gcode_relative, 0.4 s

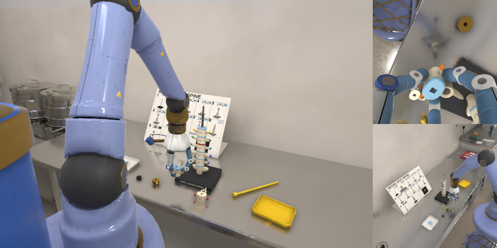R 413 -100 92, 0 0 -100, 95 -32 0, 23, tips 0 -18 147, 17 10 146, -18 10 147. Base. Camera -270 -190 525, 93 8 -35, 10 -99 4

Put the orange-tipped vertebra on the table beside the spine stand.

G91 G1 X0.3 Y0.5 Z-38.3 A0.0 B0.0 C0.0 S8.4
